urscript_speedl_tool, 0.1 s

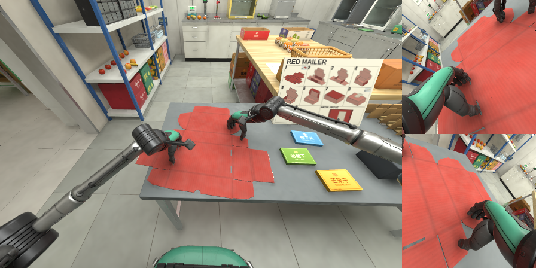R 159 446 439, -1 100 0, -49 0 87, 66, tips 15 5 124, 21 87 125, 4 85 125, -12 89 122, -28 91 109. L -105 446 327, 0 100 1, -14 1 -99, 70, tips 16 -4 124, 21 -88 125, 3 -89 125, -12 -89 122, -28 -91 109. Base. Head 2 36. Camera 463, 0 72 69, 100 0 0

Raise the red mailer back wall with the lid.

speedl(in_tool([-0.027, 0.084, 0.000, 0.02, 0.02, -0.26]), a=5) # right
rq_move(80) # right
set_thumb([0.000, 0.000, 0.000]) # right
set_index([0.000, 0.000, 0.000]) # right
set_middle([0.000, 0.000, 0.000]) # right
set_ring([0.000, 0.000, 0.000]) # right
set_little([0.000, 0.000, 0.000]) # right
speedl(in_tool([0.060, 0.038, 0.000, 0.06, 0.00, -0.32]), a=5) # left
rq_move(72) # left
set_thumb([0.000, 0.000, 0.000]) # left
set_index([0.000, 0.000, 0.000]) # left
set_middle([0.000, 0.000, 0.000]) # left
set_ring([0.000, 0.000, 0.000]) # left
set_little([0.000, 0.000, 0.000]) # left
set_base([0.000, 0.000, 0.00])
set_head([0.00, 0.00])
